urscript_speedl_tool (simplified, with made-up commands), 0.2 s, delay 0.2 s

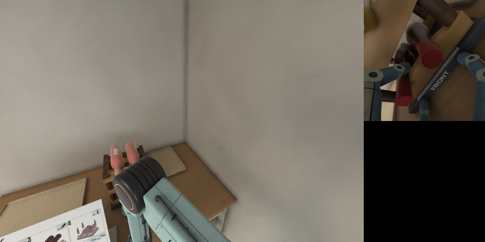R -269 696 473, -44 27 86, 12 96 -23, 99, tips 0 -34 147, 59 35 147, -60 34 148. Base. Camera 744, 0 44 90, 100 0 0

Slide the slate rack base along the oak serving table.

speedl(in_tool([-0.001, -0.007, 0.034, 0.00, 0.00, 0.00]), a=5)
rq_move(105)
set_thumb([0.000, 0.000, 0.000])
set_index([0.000, 0.000, 0.000])
set_middle([0.000, 0.000, 0.000])
set_base([0.000, 0.000, 0.00])
